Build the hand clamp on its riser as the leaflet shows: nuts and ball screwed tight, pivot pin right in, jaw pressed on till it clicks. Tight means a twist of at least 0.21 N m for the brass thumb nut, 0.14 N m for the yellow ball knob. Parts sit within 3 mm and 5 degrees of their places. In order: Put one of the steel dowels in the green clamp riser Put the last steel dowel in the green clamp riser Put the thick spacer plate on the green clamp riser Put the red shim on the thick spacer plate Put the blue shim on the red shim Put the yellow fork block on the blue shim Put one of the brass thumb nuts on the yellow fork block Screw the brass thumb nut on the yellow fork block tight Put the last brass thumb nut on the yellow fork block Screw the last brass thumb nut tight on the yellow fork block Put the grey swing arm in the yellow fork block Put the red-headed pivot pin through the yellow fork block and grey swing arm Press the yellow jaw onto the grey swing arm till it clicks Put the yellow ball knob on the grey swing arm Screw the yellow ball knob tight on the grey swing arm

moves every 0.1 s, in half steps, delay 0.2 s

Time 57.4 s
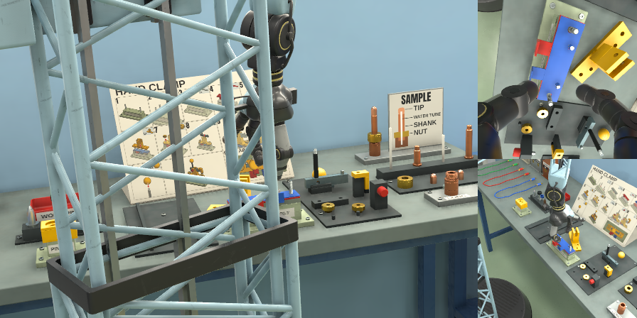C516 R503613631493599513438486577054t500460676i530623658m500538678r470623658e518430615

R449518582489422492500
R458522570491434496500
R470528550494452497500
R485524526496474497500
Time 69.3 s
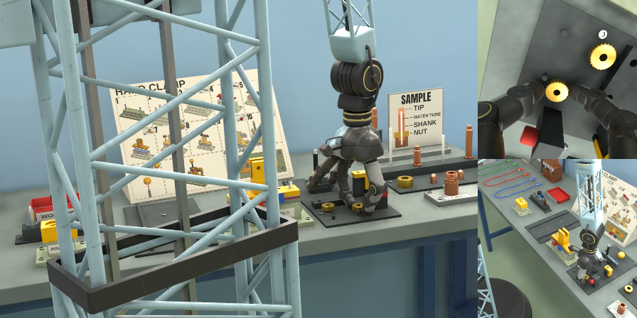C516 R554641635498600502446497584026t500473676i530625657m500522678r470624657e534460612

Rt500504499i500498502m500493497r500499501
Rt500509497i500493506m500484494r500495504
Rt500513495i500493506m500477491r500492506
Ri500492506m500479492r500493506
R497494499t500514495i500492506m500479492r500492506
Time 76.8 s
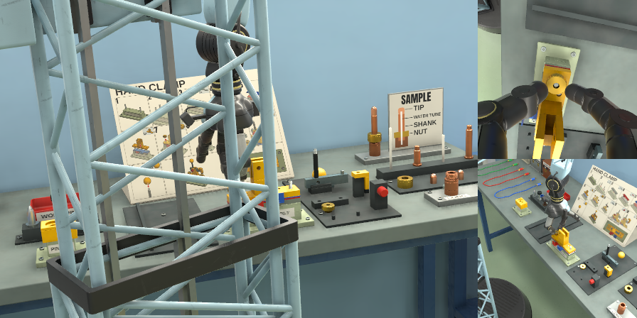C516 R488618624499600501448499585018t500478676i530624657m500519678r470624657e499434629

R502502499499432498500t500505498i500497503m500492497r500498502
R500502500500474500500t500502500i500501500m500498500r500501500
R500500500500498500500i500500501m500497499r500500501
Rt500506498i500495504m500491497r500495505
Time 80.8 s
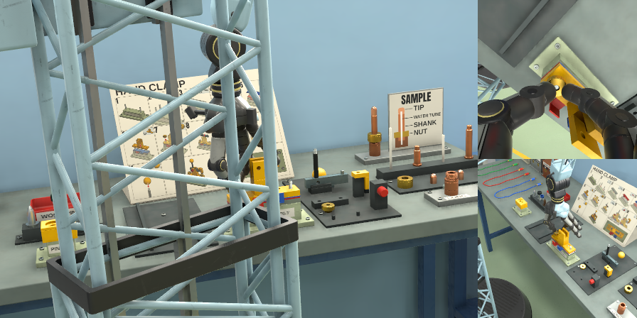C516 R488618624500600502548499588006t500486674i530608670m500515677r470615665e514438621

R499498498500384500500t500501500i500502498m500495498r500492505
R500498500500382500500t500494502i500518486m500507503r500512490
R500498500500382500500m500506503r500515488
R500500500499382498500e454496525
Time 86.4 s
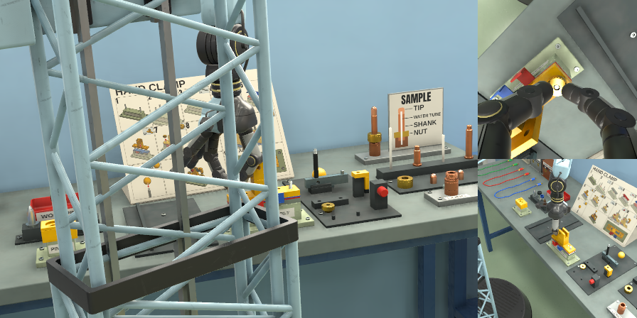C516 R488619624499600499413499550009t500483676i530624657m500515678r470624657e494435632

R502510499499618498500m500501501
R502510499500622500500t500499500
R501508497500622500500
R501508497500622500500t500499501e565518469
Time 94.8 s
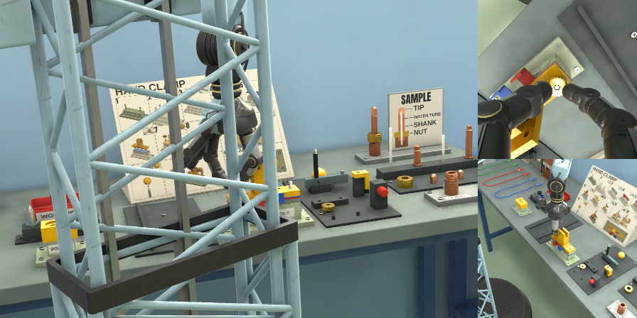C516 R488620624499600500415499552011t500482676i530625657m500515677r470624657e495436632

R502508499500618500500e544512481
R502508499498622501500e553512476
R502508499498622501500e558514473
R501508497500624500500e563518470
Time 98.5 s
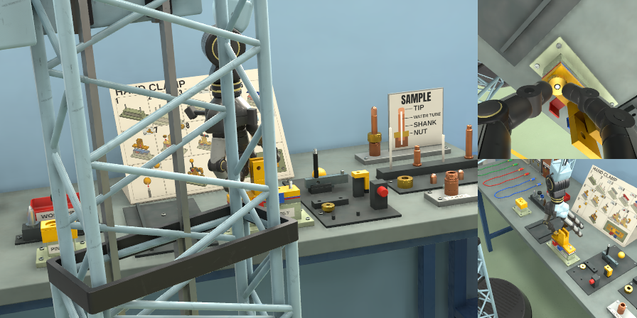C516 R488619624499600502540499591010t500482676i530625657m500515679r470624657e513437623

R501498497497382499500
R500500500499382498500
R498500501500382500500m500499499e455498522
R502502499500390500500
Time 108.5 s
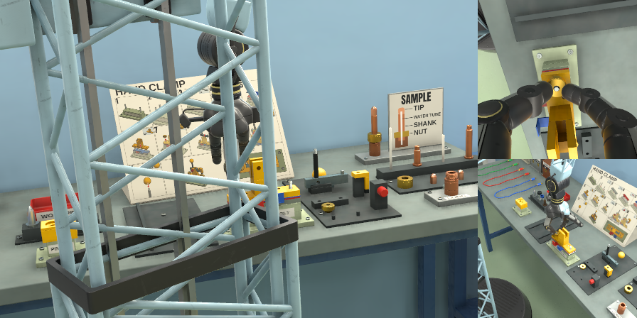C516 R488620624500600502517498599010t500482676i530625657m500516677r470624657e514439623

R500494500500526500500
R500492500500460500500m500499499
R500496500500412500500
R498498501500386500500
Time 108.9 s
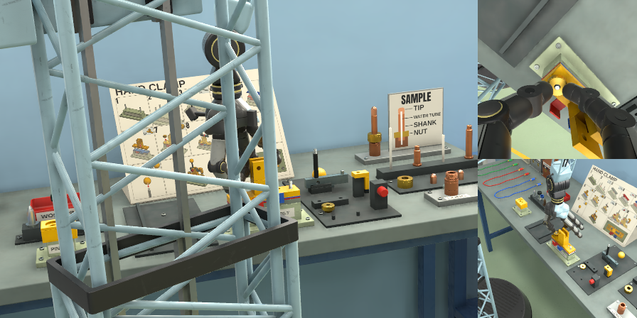C516 R488619624500600501548499588010t500483676i530625657m500516679r470624657e518439620

R498500501498382501500
R500500500498382501500e438490533
R500500500499382498500
R502500499501384497500
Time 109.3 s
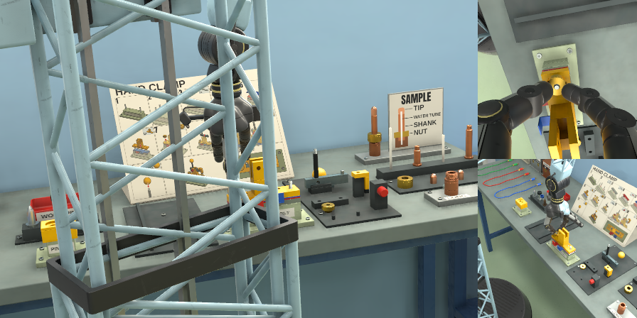C516 R488619624498600500469499595010t500483676i530625657m500515678r470624657e504436627

R499500498500392500500
R499500498500430500500
R500500500499472498500
hold
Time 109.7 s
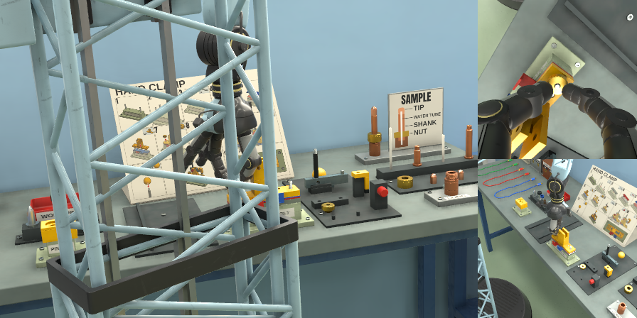C516 R488619624498600500416499554010t500483676i530625657m500516678r470624657e497436631

hold
R500500500500502500500
hold
hold
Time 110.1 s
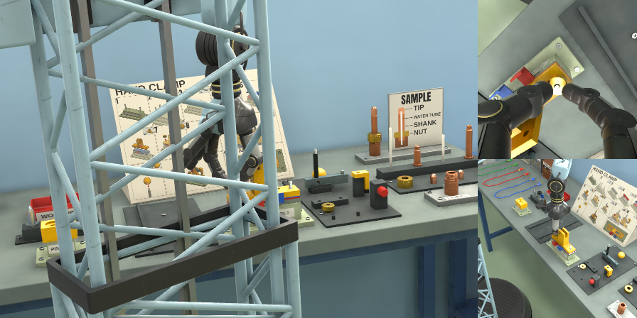C516 R488619624499600499413500550010t500483676i530625657m500516678r470624657e495436632

R499508498
R501514497500508500500
R501512497500546500500
R502506499500588500500e542510482
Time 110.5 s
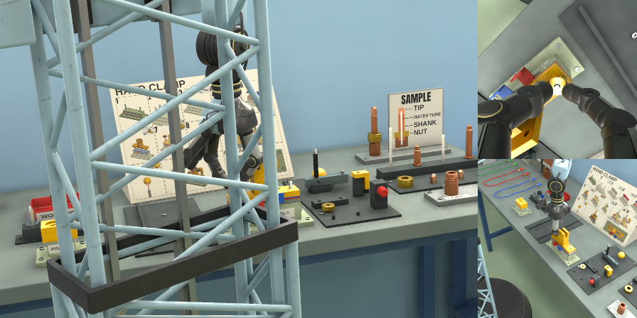C516 R488620624499600499414500551010t500483676i530625657m500516678r470624657e496437632

R500506500500614500500
R500502500500620500500
R500504500500620500500m500498500
R500502500500618500500e574514460
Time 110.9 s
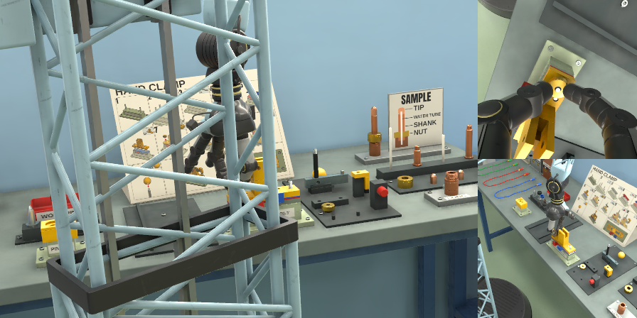C516 R488621624499600500458500591011t500482676i530625657m500517678r470624657e504438628

R502504499503618501500e585520452
R504502498503610501500m500498500e582522451
R502494499500572500500e553510464
R500490500498522501500
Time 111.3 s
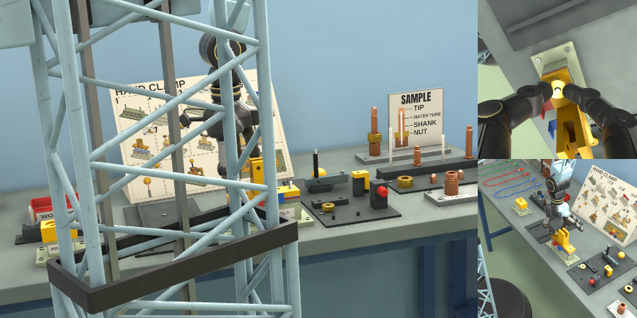C516 R488621624500600501539499592011t500482676i530625657m500516678r470624657e518440620

R500492500500458500500
R498494501501410502500
R497498499500384500500m500498499
R499500498500380500500
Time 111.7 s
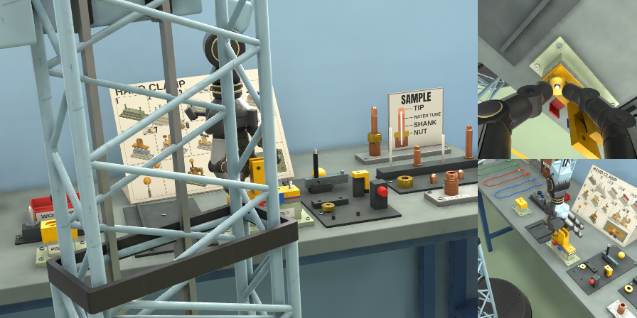C516 R489619624500600501541499591010t500482676i530625657m500516679r470624657e515438622

R499500498500382500500m500499500
R500500500499382498500e445494528
R499500498499382498500
R500502500499390498500m500499499
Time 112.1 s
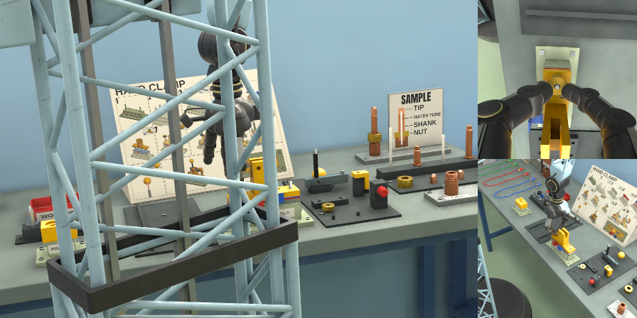C516 R488619624498600501459499591010t500482676i530625657m500515678r470624657e503436628

R502508499499430498500
R499514498500480500500
R499512498500544500500
R500508500500592500500
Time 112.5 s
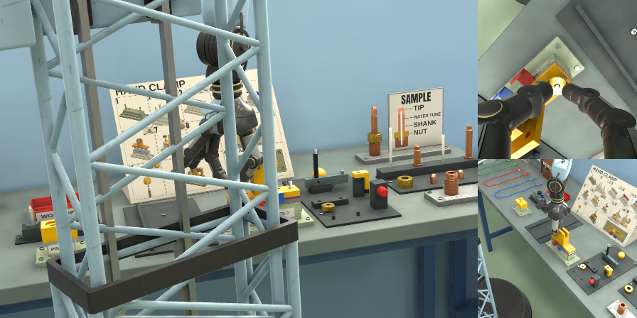C516 R488620624499600500413499550010t500482676i530625657m500516678r470624657e497437631

R502508499498616501500
R502508499498622501500m500499501e553514476
R502508499500622500500e562516471
R502508499499624498500e570520465
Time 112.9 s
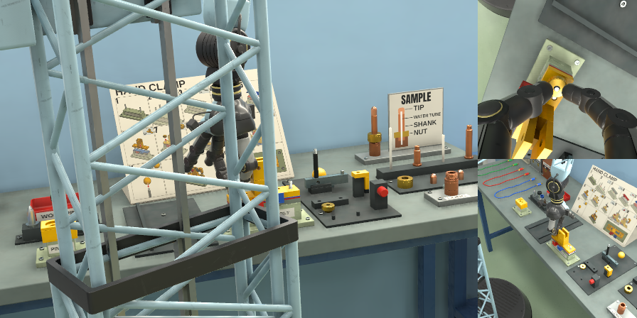C516 R488620624498600500456499590010t500483676i530625657m500516677r470624657e504437628

R504508498500624500500t500499500e579526457
R504508498500616500500m500499501e580528454
R507500496500576500500e554514466
R504494495498526501500t500497500m500502502e516500487
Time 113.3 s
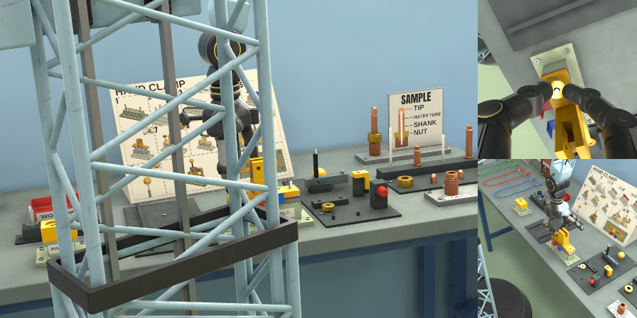C516 R488620624500600502545499589011t500482676i530625657m500516677r470624657e518440620

R501494497498462501500t500493500m500506501
R496496502500412500500t500491500m500510501
R498498501500386500500t500490500m500511499
R500500500500382500500t500491500m500510499e432486539
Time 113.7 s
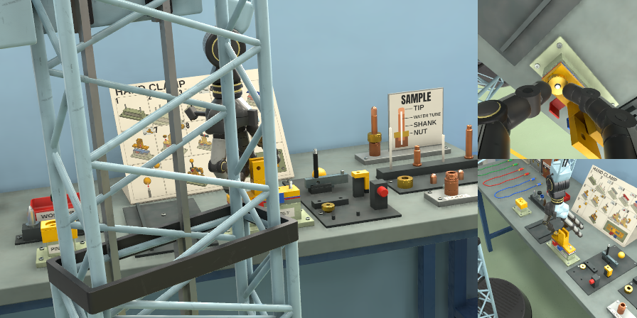C516 R488619624499600501531499595021t500477676i530625657m500521679r470624657e515438622

R502500499499382498500
R500500500499384498500
R498500501499384498500e450494525
R500500500500392500500
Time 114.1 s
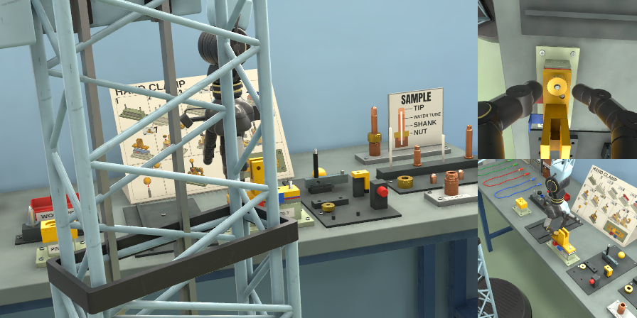C516 R488619624499600501459499591038t500469676i530625657m500530678r470624657e502436629

R502500499500428500500
hold
hold
hold
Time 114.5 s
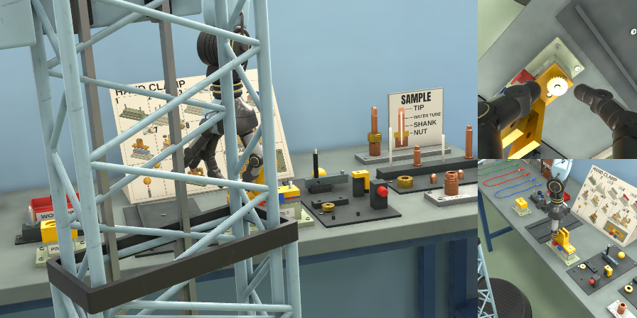C516 R488619624499600500413499549040t500468676i530625657m500531678r470624657e497436631

hold
R500506500500508500500
R500516500500512500500
R500520500500512500500
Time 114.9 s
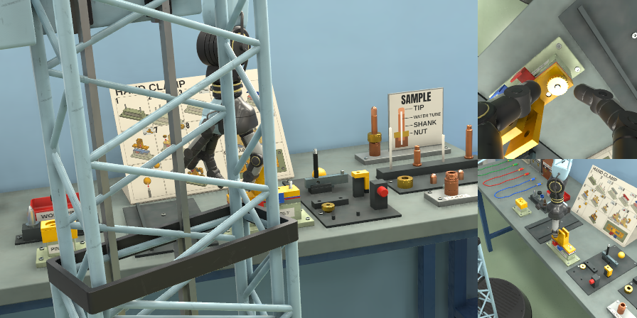C516 R488619624499600500413499550040t500468676i530625657m500531678r470624657e497436631

R500520500
hold
hold
hold
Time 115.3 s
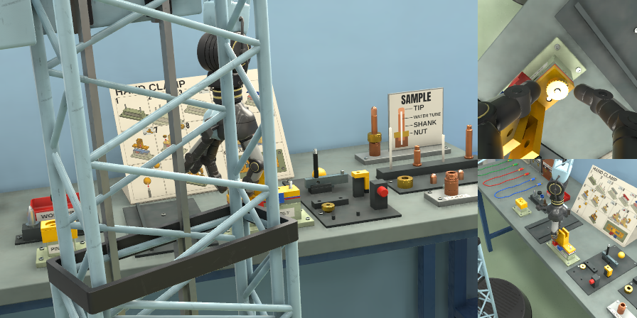C516 R488623624499600500417499556040t500468676i530625657m500531678r470624657e498440632

Rt500504500m500496500
Rt500505500m500495500
Rt500505500m500495500
Rt500500499m500495500
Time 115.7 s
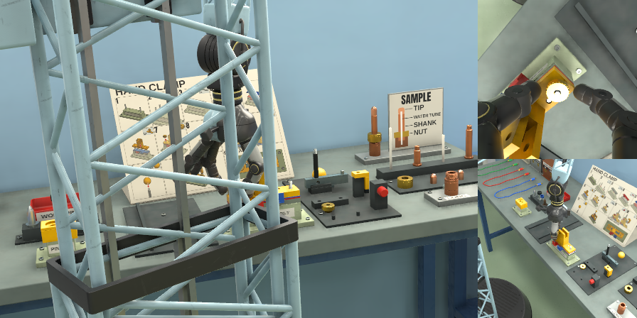C516 R488623624499600500417499556036t500469676i530625657m500528678r470624657e498440632

Rm500495500
Rt500499500m500495500
Rm500495500
Rt500504499i500499500m500494498
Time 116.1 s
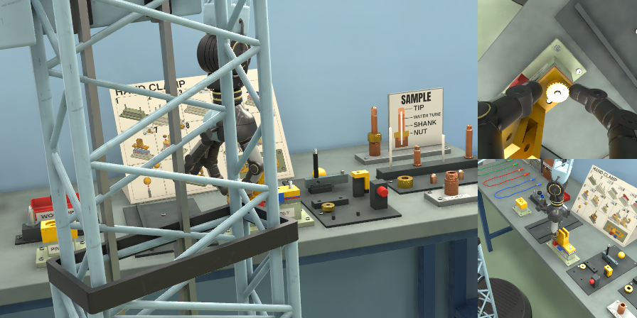C516 R488623624499600500417499555030t500469676i530625657m500523678r470624657e498440632

R502502499500514500500t500514496i500496504m500481492r500495505
R502502499500540500500t500503500i500501499m500499500r500501500
R502500499500564500500t500499501
R501500497500576500500t500505498i500498501m500488496r500499500
R499500498500580500500t500516494i500493506m500473488r500495504
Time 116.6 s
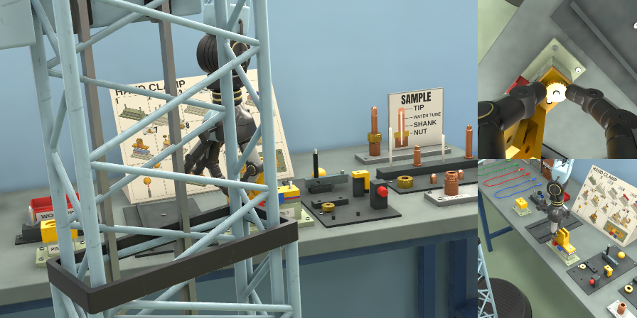C516 R488623624499600500432499573024t500474675i530624658m500521678r470624658e501440631

R500500500500580500500t500521492i500492506m500467484r500492506e539504479
R501500497500578500500i500492506r500493505
R501500497500576500500t500520492i500492506r500495503
R501500497500574500500i500492505r500499501e547508474
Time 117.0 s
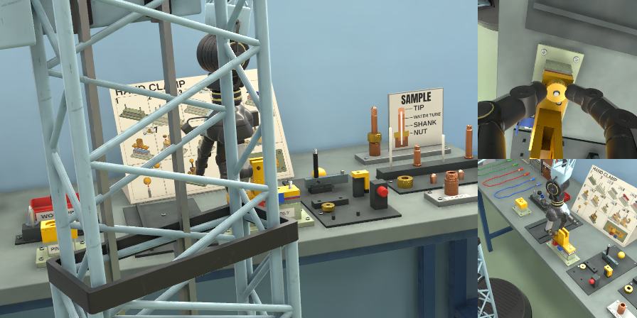C516 R488623624499600501474499597020t500475675i530617663m500518677r470613667e507441627

R501500497500572500500i500492505r500501499
R501500497501568502500i500492505m500467484
R501500497501562502500i500492505
R500498496500546500500t500518493i500492505r500497502
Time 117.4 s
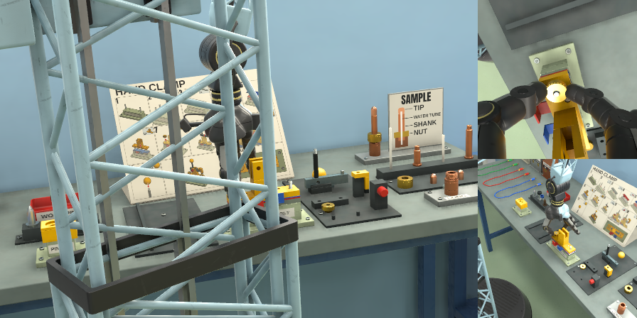C516 R488623624500600501530499595018t500477674i530606670m500518677r470607671e516443623

R500498496500524500500i500492504r500494503
hold
hold
R498500496498510501500i500497501r500496502e511506492
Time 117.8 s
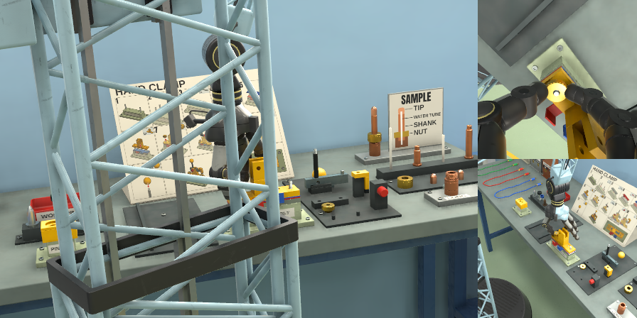C516 R488623624500600502549499587019t500476675i530598675m500519677r470603673e521444619

R499500498498520501500r500495502
R501500497500518500500
Rt500515495m500474489
Rt500505498i500501500m500491497r500502499
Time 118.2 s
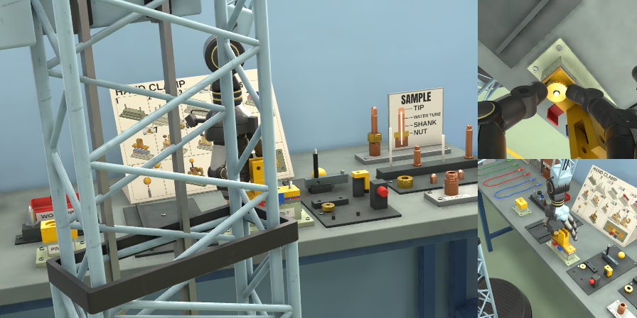C516 R488623624500600501556499583020t500476675i530595676m500519678r470598675e523445617

Rt500497501i500503499m500504501r500505498
hold
R497506499t500495501i500506497m500505500r500507496
Rt500496500i500508496m500504500r500507496
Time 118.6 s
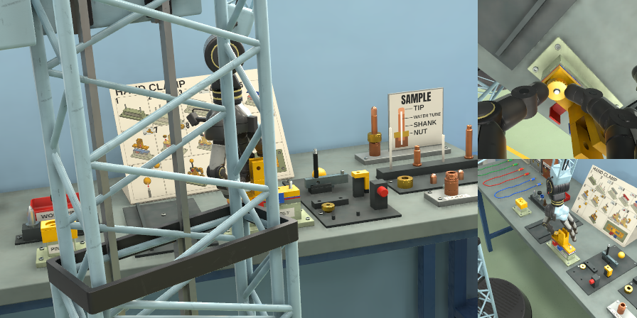C516 R488623624500600501558499582024t500475675i530597676m500522678r470601673e524445617

Rt500494500i500510495m500506500r500508495
Rt500493500i500515491m500508500r500512492
Rt500495501i500516489r500513490
Ri500513490m500503501r500512491
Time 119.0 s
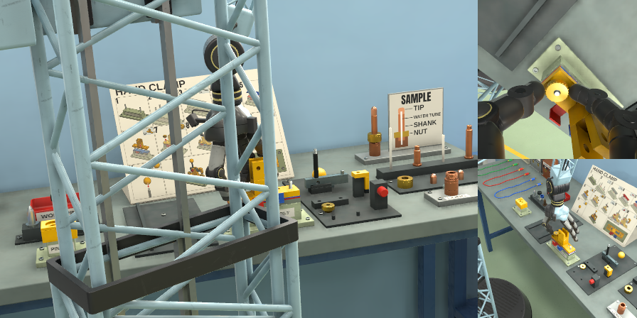C516 R488623624500600501558499582034t500470675i530608670m500527678r470610668e524445617

Rt500499501i500510492r500509493
Ri500506495
Ri500504497
Rr500501499
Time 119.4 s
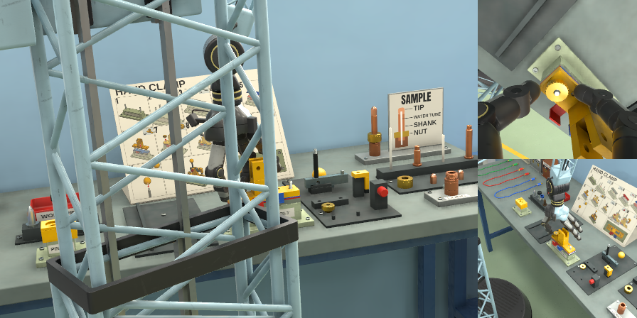C516 R488623624500600502558499582041t500467676i530622659m500531678r470623659e524445617

Ri500501499
hold
hold
R499502498498494501500i500502498
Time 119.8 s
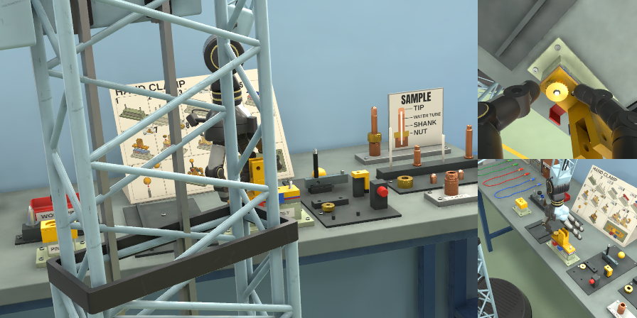C516 R488623624500600502558499582040t500467676i530624658m500531679r470624657e524445617

R499502498498464501500
R500502500500430500500
R498502501500410500500
R498500501498406501500
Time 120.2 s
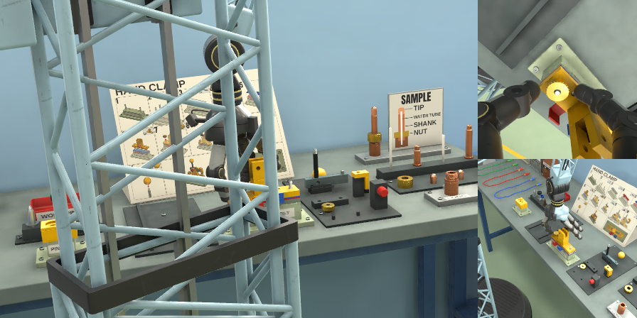C516 R488623624500600502537499593040t500467676i530622659m500530678r470624657e519443621

R500498500498414501500
R500498500500426500500t500502500m500497500
R500500500500456500500t500505500m500494500
R502500499499482498500t500505500m500494500
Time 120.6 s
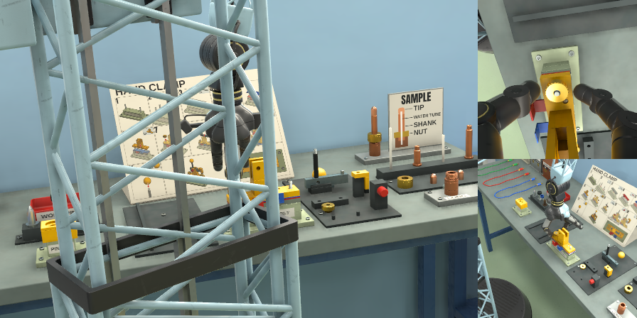C516 R488623624498600501483499599040t500467676i530622659m500530679r470624657e508441627

Rt500505500m500494500
Rt500505500m500494500
R500498500500502500500t500505500m500494500
Rt500505500m500499499
